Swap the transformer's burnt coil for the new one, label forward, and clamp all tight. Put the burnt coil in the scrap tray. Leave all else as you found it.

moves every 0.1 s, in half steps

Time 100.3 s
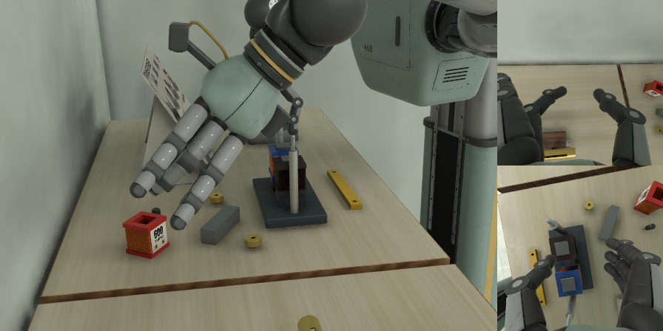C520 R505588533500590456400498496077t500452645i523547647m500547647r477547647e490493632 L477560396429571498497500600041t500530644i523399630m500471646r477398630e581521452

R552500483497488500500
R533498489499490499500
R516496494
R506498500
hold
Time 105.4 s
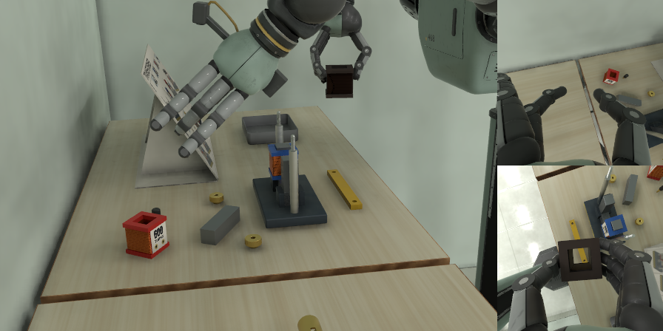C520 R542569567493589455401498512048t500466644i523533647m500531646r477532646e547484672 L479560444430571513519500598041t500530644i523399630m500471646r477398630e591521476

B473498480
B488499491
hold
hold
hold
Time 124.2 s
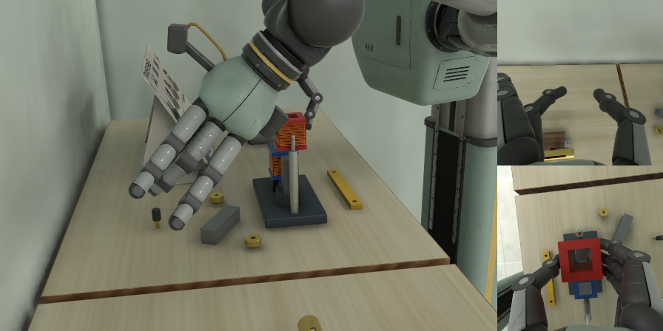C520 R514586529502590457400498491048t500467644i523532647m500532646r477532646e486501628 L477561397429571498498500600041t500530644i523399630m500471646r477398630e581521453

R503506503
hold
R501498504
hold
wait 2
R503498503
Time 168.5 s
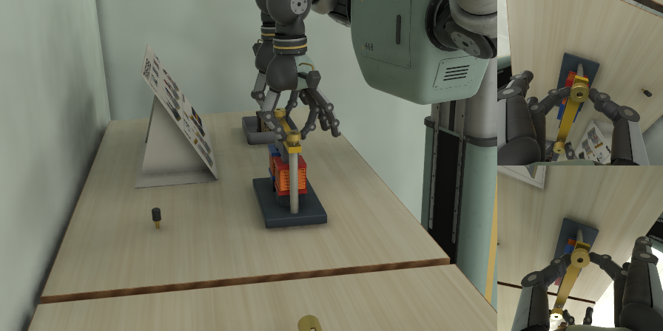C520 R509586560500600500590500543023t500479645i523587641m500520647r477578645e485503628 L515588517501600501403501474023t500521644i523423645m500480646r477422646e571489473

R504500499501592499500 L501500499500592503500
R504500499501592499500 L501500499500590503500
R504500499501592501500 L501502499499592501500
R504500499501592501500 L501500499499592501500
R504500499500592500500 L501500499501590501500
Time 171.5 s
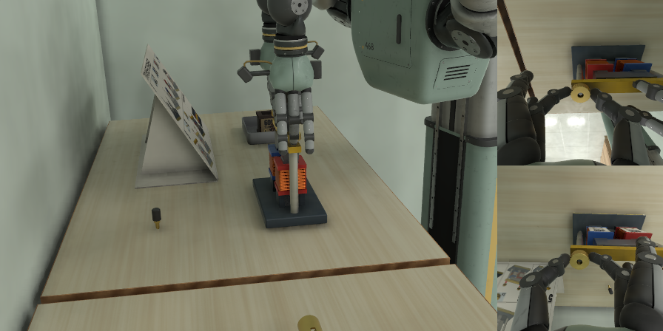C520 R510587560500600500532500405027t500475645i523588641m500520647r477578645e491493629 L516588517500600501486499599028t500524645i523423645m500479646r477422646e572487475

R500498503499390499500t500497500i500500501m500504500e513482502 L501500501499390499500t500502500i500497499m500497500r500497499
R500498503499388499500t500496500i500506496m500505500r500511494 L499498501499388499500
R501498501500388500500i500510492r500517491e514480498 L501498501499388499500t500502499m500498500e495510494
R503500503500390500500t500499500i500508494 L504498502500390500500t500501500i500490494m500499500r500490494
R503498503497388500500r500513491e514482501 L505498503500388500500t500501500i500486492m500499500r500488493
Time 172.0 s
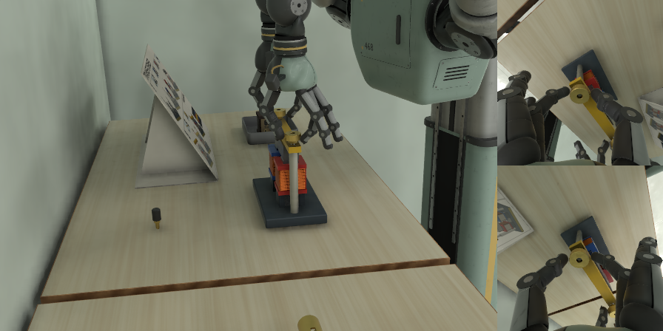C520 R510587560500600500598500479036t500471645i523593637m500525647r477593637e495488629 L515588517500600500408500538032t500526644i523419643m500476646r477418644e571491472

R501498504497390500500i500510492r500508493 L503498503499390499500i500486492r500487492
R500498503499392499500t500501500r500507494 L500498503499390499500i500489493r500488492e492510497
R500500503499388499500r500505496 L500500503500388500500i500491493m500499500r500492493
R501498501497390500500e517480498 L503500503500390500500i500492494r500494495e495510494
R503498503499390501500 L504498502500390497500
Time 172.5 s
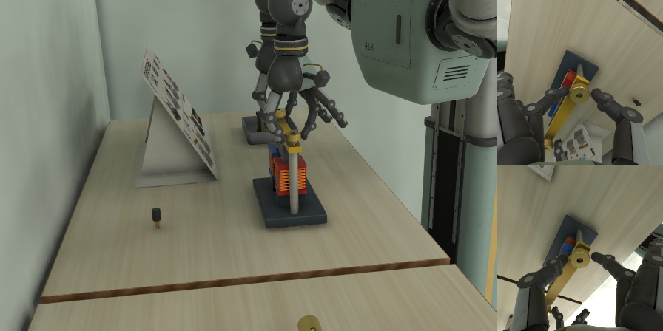C520 R510587560501600500575500566035t500472645i523601631m500525647r477602629e498483629 L515588517500600500414500449034t500526645i523402633m500475646r477403634e570494470

R503498503499388501500 L503498503500388497500r500493494
R503500503499390499500e517484498 L501498501500390500500r500496496e495510497
R501498504499390499500 L501498501499390499500r500496496e501494504
R501498504499390499500t500503500m500498500 L503498503499390499500t500499500m500501500r500498498e502488509
R501498504497388500500t500506500m500495500 L503498503499388499500t500496500m500504500
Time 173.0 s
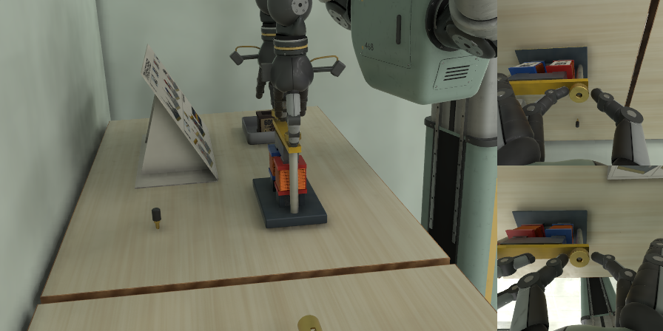C520 R510587560501600500471500596035t500473645i523602630m500525647r477602629e504478628 L516588517501600500511500401034t500526645i523398629m500475646r477398629e570494470

R501498501497398500500m500495500 L503498503500398500500e497506497
R501498501500438500500t500506500m500495500 L501498501500438500500t500496500m500504500
Rt500502499m500498499 Lt500496500m500499500
Rt500507497i500499500m500489496r500499501 Lt500496500m500499500
R500500503500510500500t500512495i500496503m500480492r500496504 L501500501500510500500t500498500m500505499r500501501
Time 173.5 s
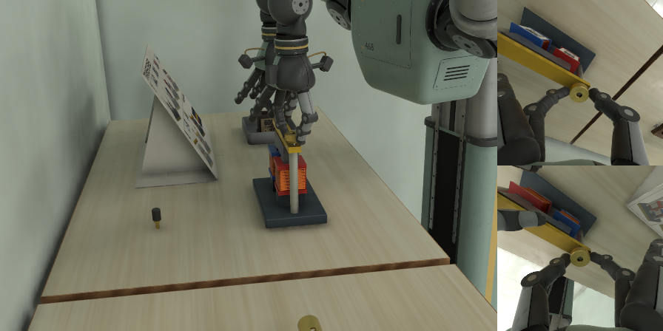C520 R510586560500600500430500572026t500478645i523601630m500521647r477602629e506476628 L516588517501600500556500417028t500522645i523398629m500476647r477397629e570495470

R501498501500548500500t500516494i500493505m500475490r500492506 L500500503500548500500t500492497i500503502m500515495r500505505
R501498501500588500500i500494505m500477490r500493506e484512503 L501498504501588501500t500487495i500506505m500524491r500506505
R501498501500608500500t500516494i500496503r500494505 L501498504501608501500t500486494i500506505m500524491r500506505
R501498501501610501500i500498501m500477491r500493505 L503498503500610503500t500485494i500506505r500506505e502486509
R500498503501612501500i500498501 L503498503499612501500i500506505r500506505
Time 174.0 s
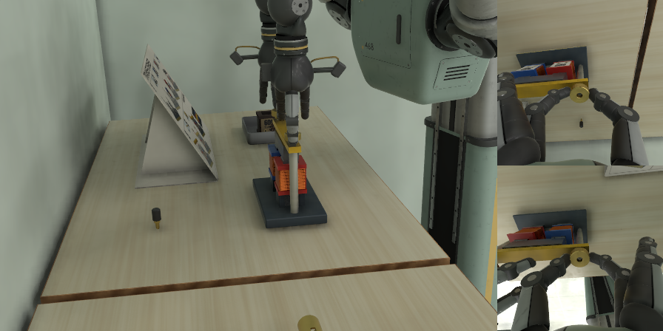C520 R510587560501600500498500600023t500479645i523590639m500520646r477593637e502479629 L516588517500600501484501401024t500521644i523404635m500479646r477403634e570493471

R501498504501610501500i500498501 L503498503499610501500i500507505r500507505
R501498504501612501500i500495503r500495503e484518501 L503498503500612500500i500507505e502490509
R501498504501614501500 L503498503501612501500
R501498504501612501500i500495503r500495503 L503498503501612501500i500504502r500504503e504486510
R500498506503612500500 L503498503500612500500i500502501r500505503
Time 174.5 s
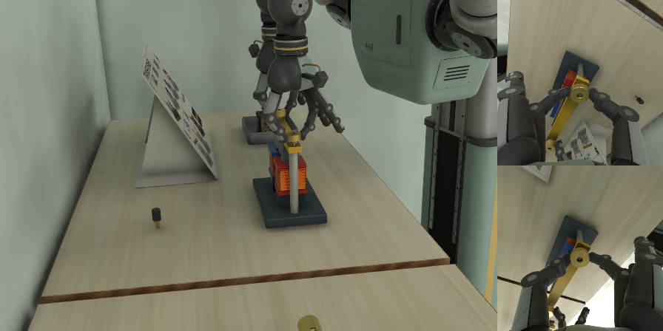C520 R510587560500600499579500562023t500478645i523586642m500519646r477586641e497484629 L515588517500600501412501453024t500521644i523412640m500480646r477411639e571490473

R503498506503612500500e486516499 L503498503499612501500
R503498506501610501500 L504498502499610501500i500504502r500501500
R504498507501608501500 L504498502500610503500r500501500e502488509
R504498507501612499500 L504498502501612501500r500502501
R504498507501612499500e487518501 L504498502500610500500i500503502r500504502
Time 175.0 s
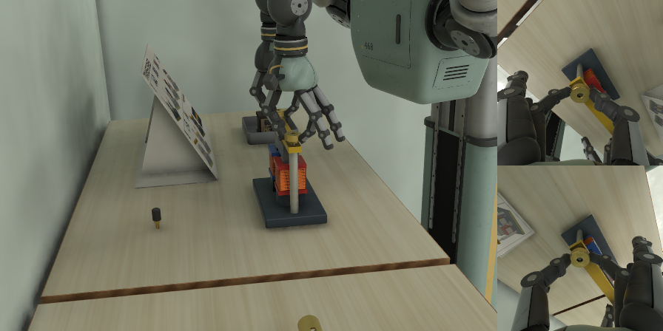C520 R509587560500600499589499454023t500479645i523584643m500519646r477584643e493489629 L515588517500600501421500561024t500521644i523417643m500480646r477416642e572486475

R505498506503612500500e489516499 L503498503499610501500
R505498506501610501500e489516497 L504498502500610503500e496506498
R505498506501610501500t500512496i500499500m500482493r500499500e487518498 L504498502501612501500t500488496i500501500m500516494r500502501
R507498505503610500500t500504499m500494498e489516499 L504498502501612501500t500496499i500499499m500506499r500499500
R507498505501602499500t500499500i500501500m500499500r500501500e490518498 L504498502499602501500t500501500m500499500
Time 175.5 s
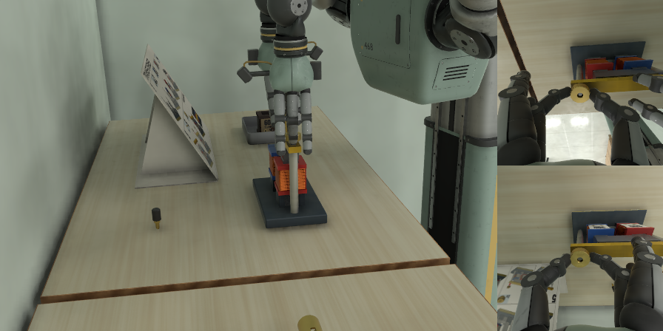C520 R509587560500600500517500401024t500479645i523583643m500520646r477583643e490493629 L515588517500600501501499600024t500522644i523419644m500480646r477419644e573485476

R507498505500566500500i500501500m500501500r500501500 L504498502500566500500
Rt500499500 L504500502500524500500t500501500
Rt500499500 L501500501m500500499
Rt500497500m500501499 Lt500503500m500498500
Rt500496500m500502499 Lm500498500
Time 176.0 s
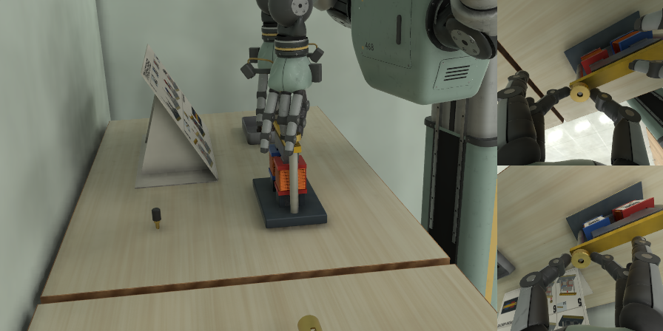C520 R510587560500600500477500403029t500477645i523583643m500523647r477583643e489495629 L516588517500600500540500592028t500524645i523418643m500478646r477417644e573484477

Rt500497500
R501498501500476500500m500501500 L501498501500474500500i500493496r500493495
R501498501500432500500i500509494r500509494 L501498501500430500500t500501500i500487492m500499500r500490494
R501498501499400499500t500499500i500510494r500513491e510484499 L501498501500400500500i500487491r500489493
R503500500499388499500i500510493r500513491 L501498501499390499500t500501500i500488491r500489492
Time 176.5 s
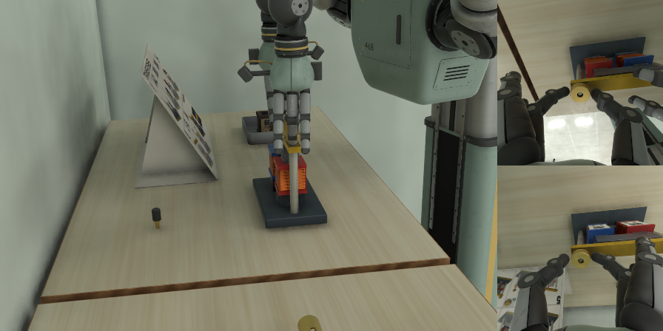C520 R510587560501600500521500402034t500474645i523589640m500525646r477590639e491493629 L516588517500600500497500600033t500526645i523407637m500476646r477408638e572486475

R501498501497388500500i500510493r500510492 L501498501499390499500i500491493r500491492
R503500503497388500500i500508493r500508494e513484499 L501498501500388500500m500499500r500492493e495514491
R503498503500390500500i500508493 L501498501500388500500i500497497r500492493
R503498503500390500500 L503498503500390500500i500499499
R501498501497390500500e514484501 L503500503499390499500r500496496e493512495
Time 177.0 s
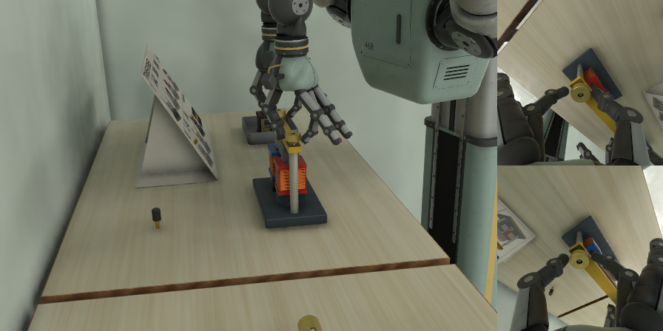C520 R510587560500600500595500469034t500473645i523601630m500525646r477601630e494488629 L516588517500600500412500548035t500527645i523399630m500475646r477401632e571490472

R500498503497390500500r500501499 L501498501500390497500r500496496
R501498504499390499500 L500498503500390500500e493510495
R501500501499388499500 L500498503500388500500r500496496
R501500501497390500500e517482495 L503498503499390499500
R501498501497388500500 L501500501500388497500
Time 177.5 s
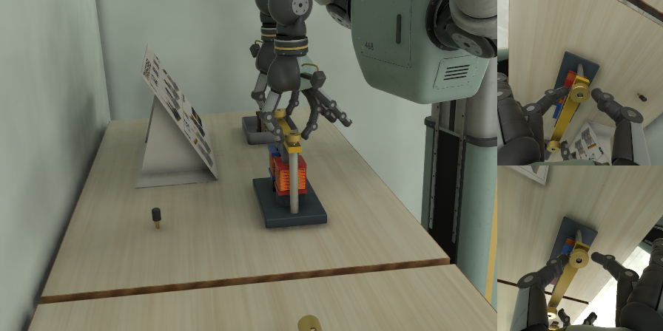C520 R510587560501600500575500566034t500473645i523602629m500525646r477602629e498483629 L516588517500600500414500449035t500527645i523398629m500475646r477401632e570493471

R503498503499390501500 L501498501500390500500e496510496
R501498501500388500500 L501498501500388500500
R501498501499388499500e519482494 L503498503499388499500r500496496
R501498501499390499500 L503500503500388497500e493508498
R503500503497388500500 L501500501500388500500e501490507
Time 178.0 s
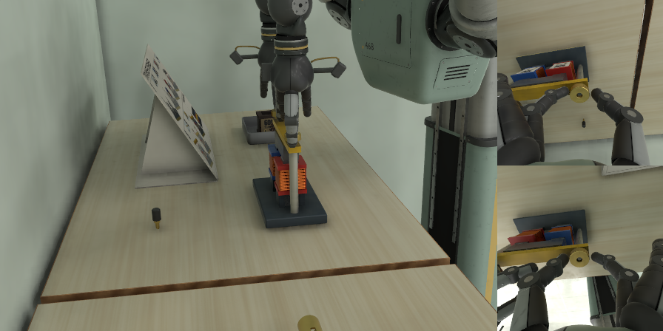C520 R510587560500600500482500598034t500473645i523602629m500525646r477602629e503478628 L516588517501600500500500400035t500527645i523398629m500475646r477402633e569495469

R503498503497388500500 L501498501500390500500
R501498504499388499500t500504500m500497500 L503496503499388499500t500497500m500502500r500496496e497502500
R501500501499388499500t500505500m500496500 L503498503500388497500t500495500m500504500
R501498501499414499500t500505500m500496500 L501498501500414500500
R501498501500460500500t500505500m500496500 L501500501500460500500t500495500m500504500
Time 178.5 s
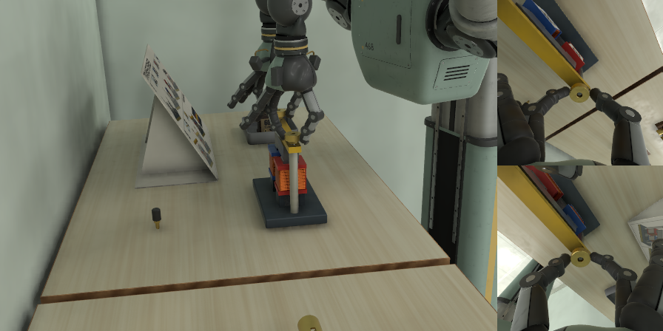C520 R510587560501600500411501545029t500476645i523602629m500523646r477602629e508475628 L516588517501600500579500439030t500524645i523398629m500477646r477402633e569496469

Rt500502499m500497499 Lt500495500m500504500
R501498501499502501500t500508497i500497503m500488496r500496503 L503498503500502500500t500498499m500504499r500496496e498494504
R501498501499528501500t500513495i500495504m500479492r500494505 L501498501500528500500t500492497i500504503m500513496r500498498e501492504
R501498501500572500500t500515494i500494505m500477490r500494505e489510502 L501498501500570500500t500487495i500506505m500522492r500501501
R501498501500600500500t500515495i500494505m500477491r500494505 L503500503500600503500t500486494i500506505m500524490r500504503
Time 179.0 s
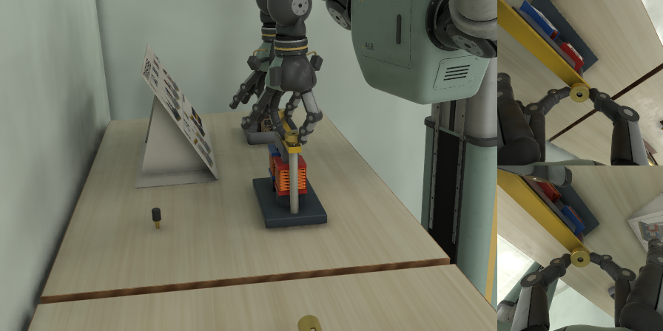C520 R510587560500600500413500550024t500479644i523599632m500520646r477598633e507475628 L516588517501600501576500435025t500521644i523400631m500479646r477403634e569495470

R503498503501610501500t500516494i500494505r500494505 L503498503500612503500t500485494i500506505m500524490r500505504e501490507
R503498503501610501500i500493505r500493505 L503498503500610500500i500506505r500505504
R501498504501610501500i500493504r500493504 L503498503500610500500t500485495i500507505r500505504e499486511
R501498504501612501500i500493504r500494504 L503498503499610501500i500507504
R501498504501610501500i500493504r500493504e483516502 L503498503500610503500
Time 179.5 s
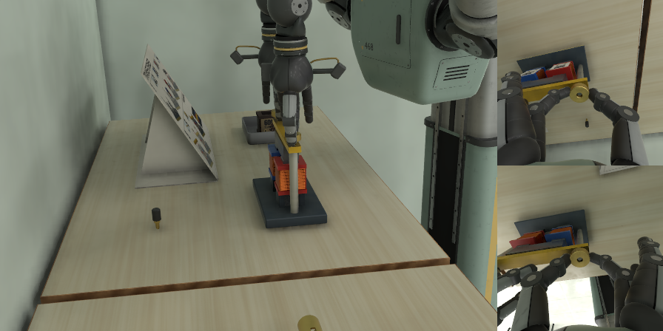C520 R510587560500600500497500600023t500479644i523589639m500519646r477588640e501480629 L515588517501600501485501401023t500520644i523409638m500480646r477409639e570492471

R501498504500612500500i500493504r500493504 L503498503501612501500i500506503
R501498504501610499500i500493504r500496502 L504498502500610500500i500507504m500523491e501488510
R501498504503612500500i500494503r500497502 L503498503499612501500
R503498506503610500500i500495502r500497501e487514498 L504498502499610501500i500507503
R503498506501612501500 L504498502500612500500
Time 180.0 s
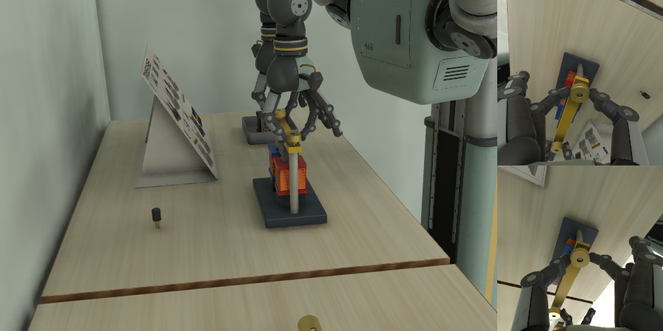C520 R510587560501600499589500545023t500479644i523579645m500520646r477582644e497485629 L515588517500600500404500472023t500521644i523419644m500480646r477412641e571489473

R503498506501612501500 L504498502500612500500e501486513
R504498507503612500500r500498501 L504498502500610503500
R505498506501610499500e486518499 L504498502500610503500e502486511
R504498504503610500500e486516499 L503498500500612500500
R505498506503610500500 L501498501500610500500e494502500
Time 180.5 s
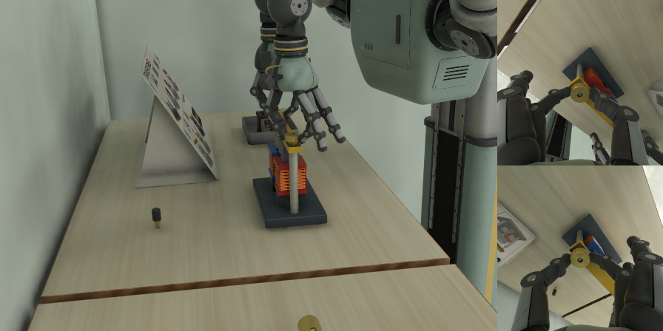C520 R509587560500600500584500446023t500479644i523577645m500520646r477578645e493490629 L516588517501600500427500569023t500521645i523422645m500480646r477412641e572485476

R505498506501612501500 L503498500501612501500
R505498503500610500500e487518501 L503498500500610503500
R507498505501610499500t500508497m500488496 L503498503500610503500t500492497m500511496r500499500
R505498503501612499500t500499500m500499500 L503498503499612501500t500499500m500499500e493508495
R505498503501586501500m500501500 L501500501500588500500t500501500
